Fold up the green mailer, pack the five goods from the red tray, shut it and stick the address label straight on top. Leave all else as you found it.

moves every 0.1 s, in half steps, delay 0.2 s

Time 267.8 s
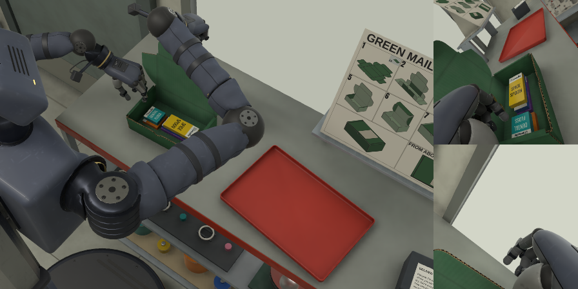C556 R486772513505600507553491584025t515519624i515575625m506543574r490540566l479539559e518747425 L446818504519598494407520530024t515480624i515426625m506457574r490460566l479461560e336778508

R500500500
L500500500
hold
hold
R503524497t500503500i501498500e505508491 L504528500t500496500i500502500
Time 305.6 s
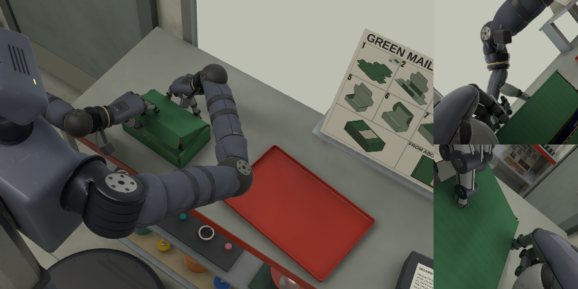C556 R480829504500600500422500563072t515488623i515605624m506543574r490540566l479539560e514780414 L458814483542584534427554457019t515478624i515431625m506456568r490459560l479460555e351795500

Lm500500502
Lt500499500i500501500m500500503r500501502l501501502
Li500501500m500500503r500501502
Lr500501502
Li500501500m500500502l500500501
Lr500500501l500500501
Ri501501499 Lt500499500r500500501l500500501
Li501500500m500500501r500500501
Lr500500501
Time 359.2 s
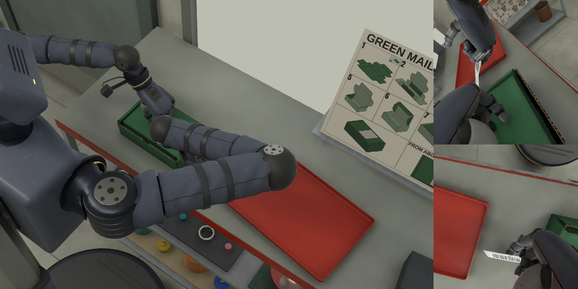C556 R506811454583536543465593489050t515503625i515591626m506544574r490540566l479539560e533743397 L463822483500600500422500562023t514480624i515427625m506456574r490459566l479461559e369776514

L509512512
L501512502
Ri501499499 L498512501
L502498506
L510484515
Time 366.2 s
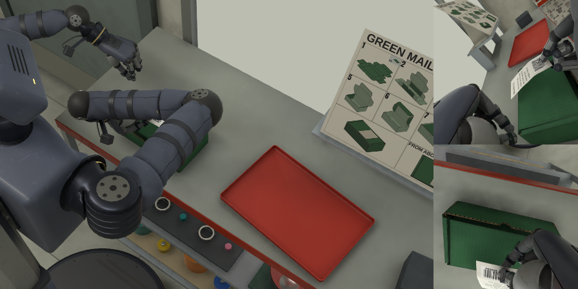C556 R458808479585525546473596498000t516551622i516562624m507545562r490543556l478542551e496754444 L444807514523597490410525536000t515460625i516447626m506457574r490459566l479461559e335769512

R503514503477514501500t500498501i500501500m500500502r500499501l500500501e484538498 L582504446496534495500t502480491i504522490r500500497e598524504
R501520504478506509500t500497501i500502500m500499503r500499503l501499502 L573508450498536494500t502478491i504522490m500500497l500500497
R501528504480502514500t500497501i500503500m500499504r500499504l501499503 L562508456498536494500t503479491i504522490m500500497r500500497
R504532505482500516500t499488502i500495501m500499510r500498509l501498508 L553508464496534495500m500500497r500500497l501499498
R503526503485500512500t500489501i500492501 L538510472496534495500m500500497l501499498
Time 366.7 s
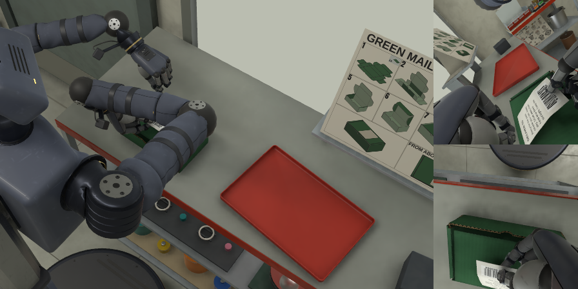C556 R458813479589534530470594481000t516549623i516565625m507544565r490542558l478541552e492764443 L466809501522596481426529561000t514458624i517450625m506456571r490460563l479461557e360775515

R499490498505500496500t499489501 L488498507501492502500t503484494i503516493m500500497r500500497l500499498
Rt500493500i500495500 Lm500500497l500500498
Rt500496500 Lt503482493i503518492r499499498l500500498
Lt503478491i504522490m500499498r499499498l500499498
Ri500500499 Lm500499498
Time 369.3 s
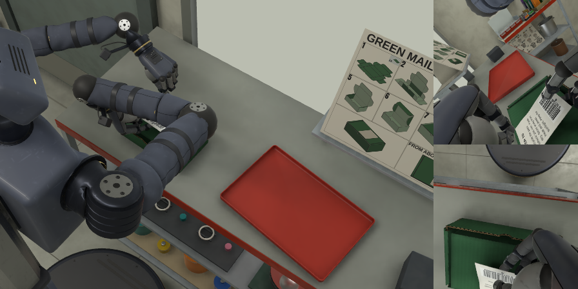C556 R458814479588537529468592478002t515534624i516559626m507544574r490540566l479539560e493765442 L469809499521595478430530565000t512457624i517450625m506455564r490457557l478458551e367777514

hold
hold
Lt505481492
hold
Ri500500501
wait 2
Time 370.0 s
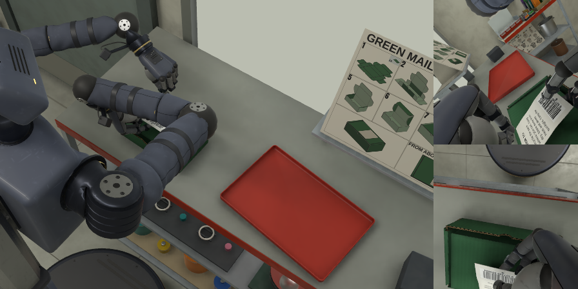C556 R458814479588537529468592478002t515534624i516559625m507544574r490540566l479539560e493765442 L469809499521595478430530565000t512457624i517450625m506455564r490457557l478458551e367777514

hold
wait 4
Ri499500499
hold
hold
Ri499501500
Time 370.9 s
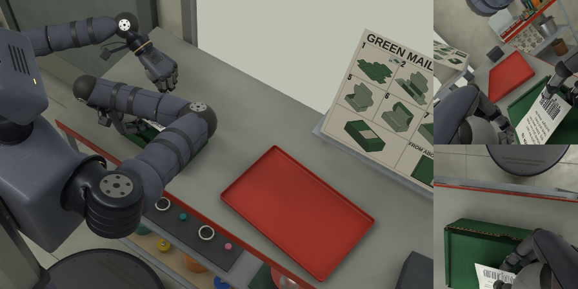C556 R458814479588537529468592478002t515534624i516559626m507544574r490540566l479539560e493765442 L469809499521595478430530565000t512457624i517450625m506455564r490457557l478458551e367777514

hold
hold
hold
hold
hold
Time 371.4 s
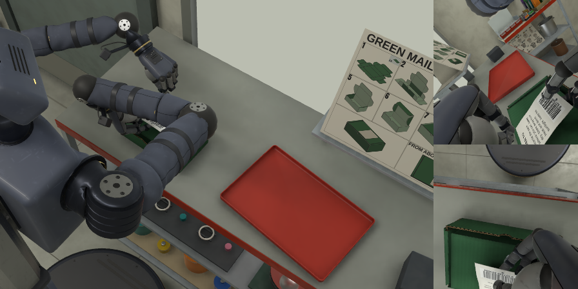C556 R458814479588537529468592478002t515534624i516560625m507544574r490540566l479539560e493765442 L469809499521595478430530565000t512457624i517450625m506455564r490457557l478458551e367777514

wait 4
Ri499501501
hold
hold
R499508498494500502500i500499500 L513504489499514496500
R499514498489500504500i500499499 L524510478496528495500
R501518497486500508500i500499499 L527518476495532493500
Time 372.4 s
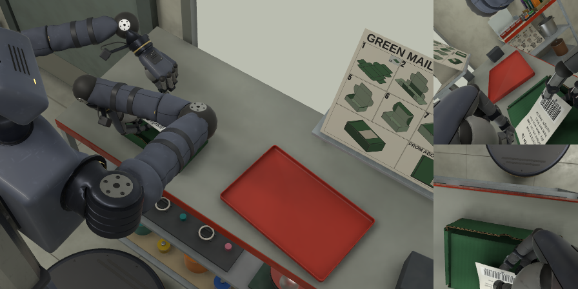C556 R458815479588538529468592478003t515534624i515561626m507544574r490540566l479539560e493765442 L469809499521595478431530566000t512457624i517450625m506455564r490457557l478458551e367777514

R501516497488500507500 L523526482496532495500
R499510498 L513540489496532495500
R497504499498500501500 L504548494497528497500
L499536498497516499500
hold
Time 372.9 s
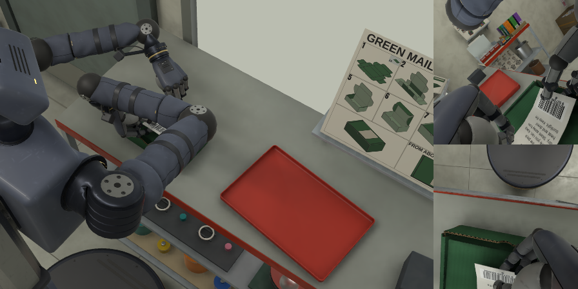C556 R458819479586544525464588470002t515534624i516559625m507544574r490540566l479539560e492767442 L474817494518593468455537581000t512457624i517450625m506455564r490457557l478458551e381780510

hold
hold
hold
hold
L503500501
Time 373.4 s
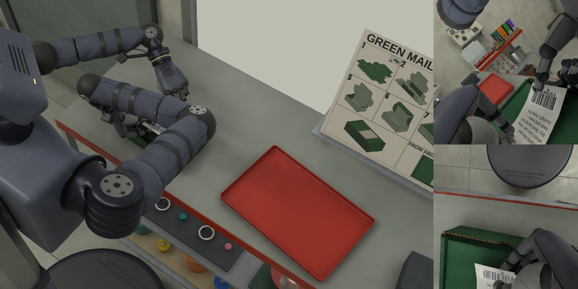C556 R458819479586544525464588470002t515534624i516559625m507544574r490540566l479539560e492767442 L474820494517593467459537583000t512457624i517450625m506455564r490457557l478458551e385781509

hold
hold
hold
hold
hold
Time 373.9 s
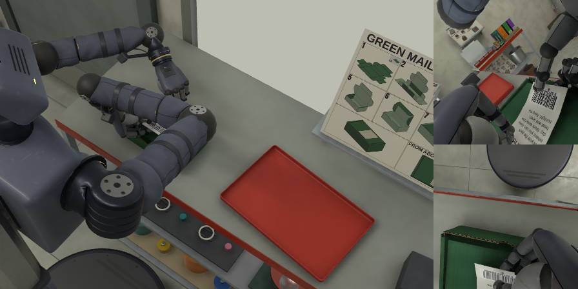C556 R458819479586544525464588470002t515534624i516559625m507544574r490540566l479539560e492767442 L474820494517593467459537583000t512457624i517450625m506455564r490457557l478458551e385781509

hold
hold
Ri499501501
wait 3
Ri500499499
hold
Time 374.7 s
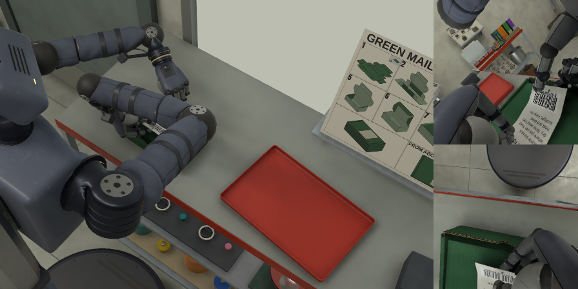C556 R458819479586544525464588470003t515534624i515561626m507544574r490540566l479539560e492767442 L474820494517593467459537583000t512457624i517450625m506455564r490457557l478458551e385781509

hold
hold
hold
hold
hold
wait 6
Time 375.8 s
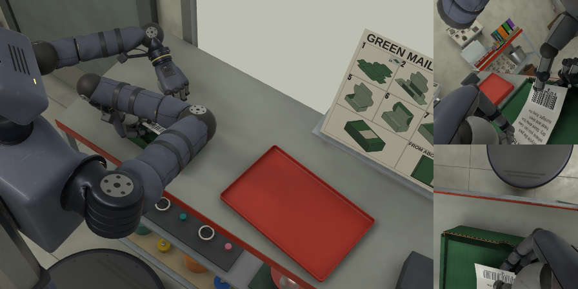C556 R458819479586544525464588470002t515534624i516559625m507544574r490540566l479539560e492767442 L474820494517593467459537583000t512457624i517450625m506455564r490457557l478458551e385781509

Ri500501500
hold
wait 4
Ri499500500
hold
hold
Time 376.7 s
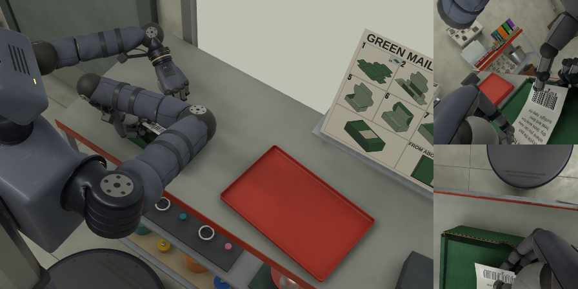C556 R458819479586544525464588470003t515534624i516560625m507544574r490540566l479539560e492767442 L474820494517593467459537583000t512457624i517450625m506455564r490457557l478458551e385781509

hold
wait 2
L494508500
R500498500 L487516501
L489518500
L496516500
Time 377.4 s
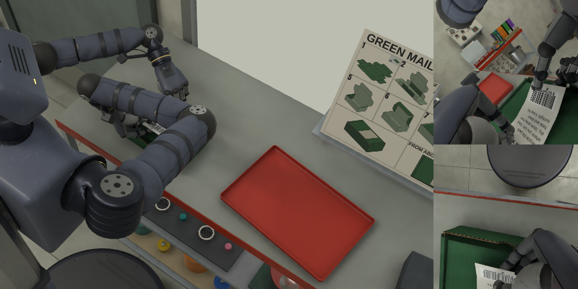C556 R458819479586544525464588470003t515534624i516560625m507544574r490540566l479539560e492767442 L473821494517593467459537583000t512457624i517450625m506455564r490457557l478458551e385781509

L499516498e500498500
L499518498t506482493
L500520500t506482493
Ri500499500 L500522500
hold
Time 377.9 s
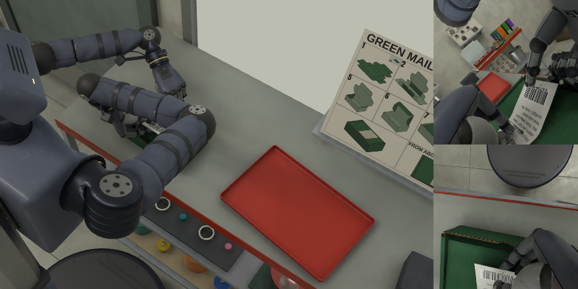C556 R458818479586544525464588470003t515534624i515560626m507544574r490540566l479539560e492767442 L472823495518593467459538583000t511455623i516448626m506455564r490457557l478458551e384781509

R501500502 Lt506485494
Lt506485494
hold
hold
hold
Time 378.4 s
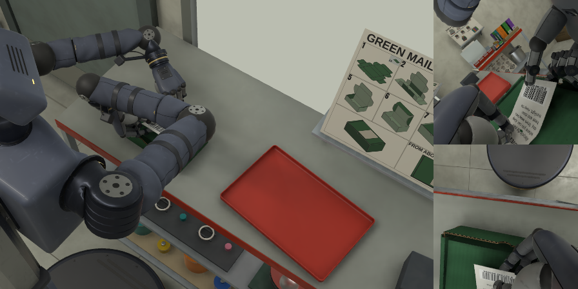C556 R458818479586544525464588470002t515534624i516559626m507544574r490540566l479539560e492767442 L472823495518593467459538583000t511453623i516447626m506455564r490457557l478458551e384781509

R503502503
hold
hold
hold
hold
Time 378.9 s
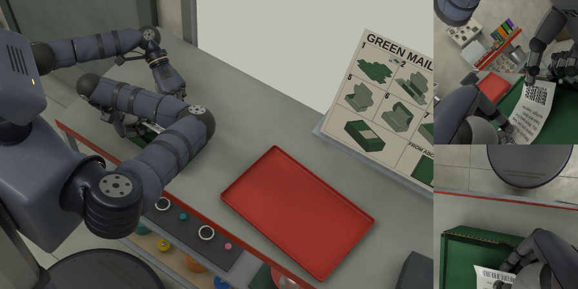C556 R458818479586544525464588470002t515534624i516559626m507544574r490540566l479539560e492767442 L472823495518593467459538583000t511453623i516447626m506455564r490457557l478458551e384781509

hold
hold
hold
R502500499
R499500496
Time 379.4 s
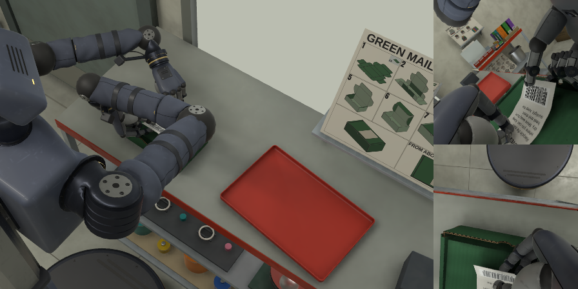C556 R458818479586544525464588470002t515534624i516559626m507544574r490540566l479539560e492767442 L472823495518593467459538583000t511453623i516447626m506455564r490457557l478458551e384781509

R498502494
R497500493
R497500493
R498500494
R496502495 Li504522491
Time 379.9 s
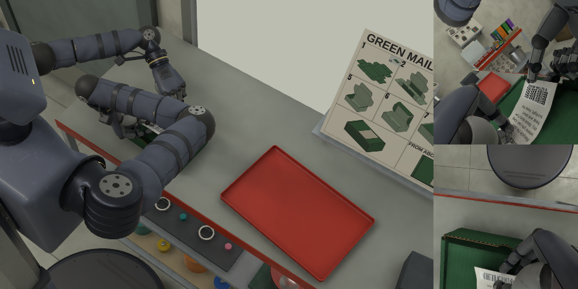C556 R457818477586544525464588470002t515534624i516559626m507544574r490540566l479539560e492767442 L472823495518593467459538583000t511453623i516447626m506455564r490457557l478458551e384781509

R496502495
R496502495 Lt506486494i504521491l501500500
R498502494 Lt506487495
hold
R502500499 Lt506485493i504523490
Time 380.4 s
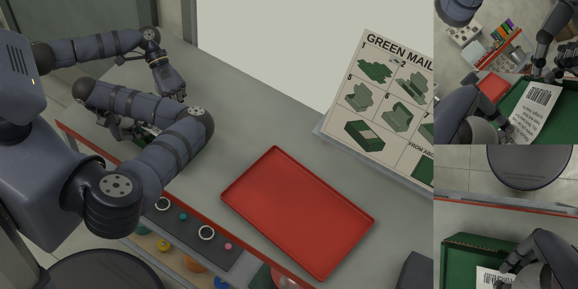C556 R455818475586544525464588470002t515534624i516559626m507544574r490540566l479539560e492768442 L472823495518593467459538583000t511453623i517447626m506455564r490457557l478458551e384781509

Lt506484493
hold
Li504524489m500500499
hold
hold
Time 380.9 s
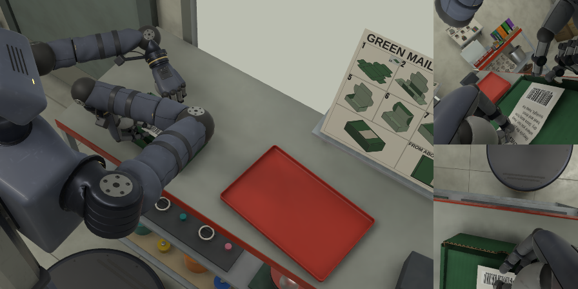C556 R455818475586544525464588470002t515534624i516559626m507544574r490540566l479539560e492768442 L472823495518593467459538583000t511453622i517447626m506455564r490457557l478458551e384781509

Lt506484493
Lr499499499
hold
hold
hold
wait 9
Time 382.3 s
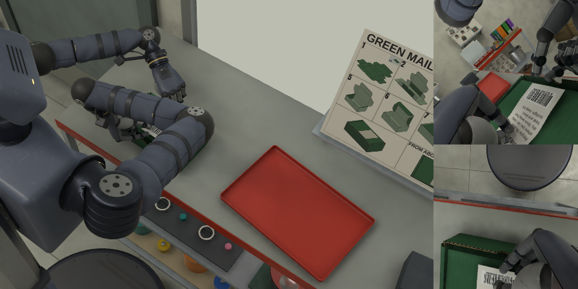C556 R455818475586544525464588470002t515534624i516559626m507544574r490540566l479539560e492768442 L472823495517593467459538583000t510453622i517447626m506455563r489457556l478458551e384781509

hold
hold
L503518497
hold
hold
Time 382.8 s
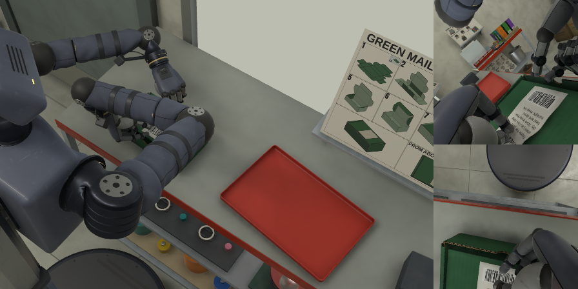C556 R455818475586544525464588470002t515534624i516559626m507544574r490540566l479539560e492768442 L472823495517593467459538583000t510452622i517448626m506455563r489457556l478458551e384781509

hold
hold
R524476480502502499500t500496500i500504500e529476493
R548454458503502497500e556432491 L503514497
R573460450505500496500t500488500i499512500e572410480 L499498492
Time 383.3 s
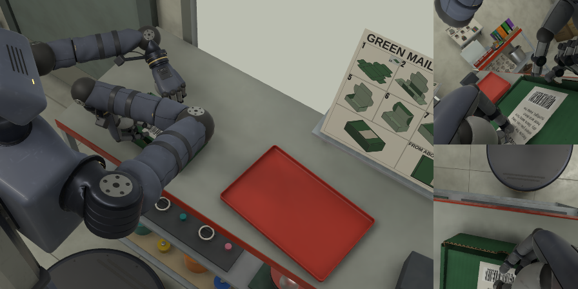C556 R455818474586544525464588470002t515534624i516559626m507544574r490540566l479539560e492768442 L472823495518593467459538583000t510452622i517448626m506455563r489457556l478458551e384781509

R586478451505500496500t500497500i499503500e572406470 L494482485501496502500
R593488453507502495500t500491500i499509500e575430451 L487488477500492500500
R593490453508502493500t500498500i500502500e570442442 L479504474500488500500
R594492454508500493500t500489500i500511500e559432442 L484518481
R595492458510500492500t500498500i500502500e553436438 L494518490500496500500
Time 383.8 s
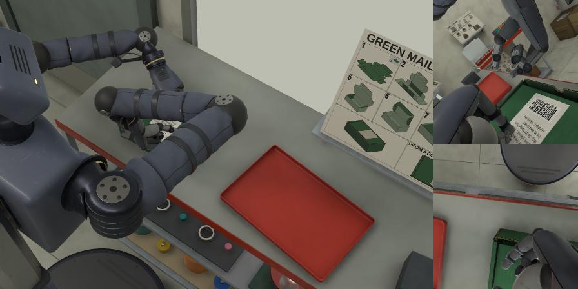C556 R477810462588539527468591475017t515524624i515569626m507544574r490540566l479539560e509749435 L470821491518593468455537581000t509454623i517449625m506455563r489457556l478458551e379782510

R599492463510502492500t500491500i500509500e552462426 L498496494500494500500
R601490467510502492500t500498500i500502500e552476415 L494482490500490500500
R601482467512500491500t500490500i500510500e549472406 L487490484499486498500
R596470466513500489500t500498500i500502500 L482510481500486500500
R591464468511500489500t500490500i500509500 L484522487
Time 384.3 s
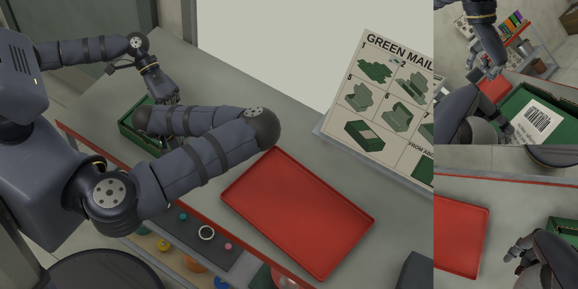C556 R503807453591529530475595484030t515516624i515578626m507544574r490540566l479539560e525736416 L468821488521593469449537578000t509454623i517449625m506455563r489457556l478458551e373784510

R585464475510500492500t500485500i500515500 L494518496
R555478487506500493500t500477499i500522498 L496498495500494500500
Rt500482498i500517497 L490486487500488500500t508483493
L482492481497486499500
R496498501500500500500 L477508481499488498500
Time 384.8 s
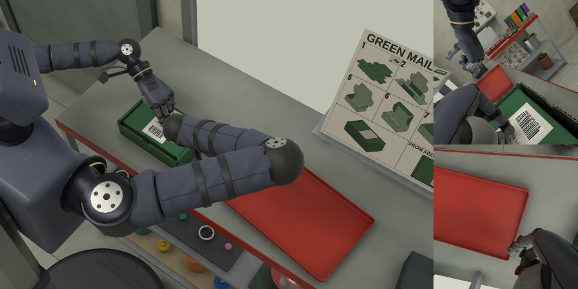C556 R523799447593520532482598493063t515494624i515600625m507544574r490540566l479539560e534729392 L465823485523593471443537573000t509454622i517450625m506455563r489457556l478458551e366785509

L486518486500492500500
L497516493
L499498492500494500500
L495486487500490500500
L489490483500486500500
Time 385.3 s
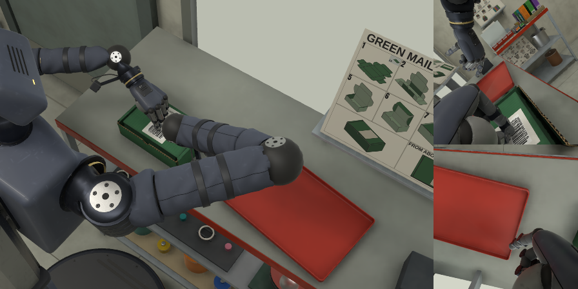C556 R523799447593520532482598493072t515488623i515606623m507544574r490540566l479539560e534729392 L462823482526593473437537568000t509454622i517450625m506455563r489457556l478458551e359787508

L484508481500486500500
L487520488
L497516497501496502500t508483493i504520491
L502500499506492509500t508490496i503514494m500500502r500501502l500500501e504482511
L506486498513488516500t507500500i501503498m500501507r501503504l501502503
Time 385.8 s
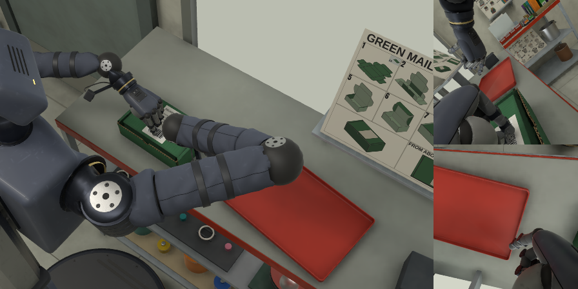C556 R523799447593520532482598493072t515488623i515606623m507544574r490540566l479539560e534729392 L460824478529593476431537562000t509453622i517450625m506455563r489457556l478458551e353787507

L509480501517490521500t506516502i497486501r500501506l501502507
R500500500 L509484501521496526500t504510503i495487502m500501508r500501504
L508498499524500529500t506517503i497485502m500500506l500501504
L508508499524500527500t502518501i498484500m500501503r500500502l500500502
L504512500516500518500m500500502r500500502
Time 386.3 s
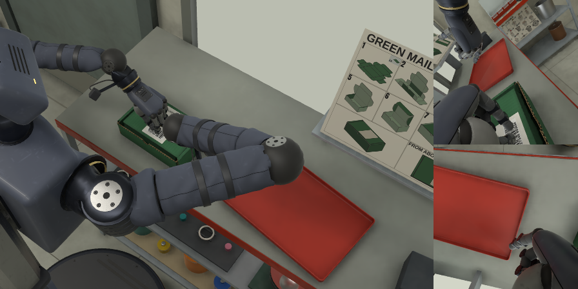C556 R523799447593520532482598493072t515488623i515606623m507544574r490540566l479539560e534729392 L461821479512599491422515561000t514463624i516442626m506457572r490459562l479461558e358780512

L500512500507500508500r500500502
L496514501r500500502
L497514503501500502500
L503500507i500499500r500501501
L511488517t501503500i500499500r500501501
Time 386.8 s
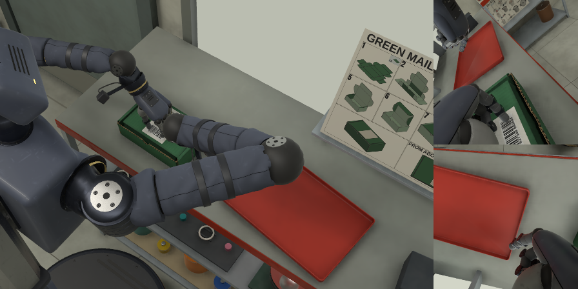C556 R523799447593520532482598493072t515488623i515606623m507544574r490540566l479539560e534728392 L461823479501600500421500561020t515477624i515428625m506457575r490459565l479461559e366777514

L527490535
L537500544t500501500
L525510531t500499500
L511512511
L501514502
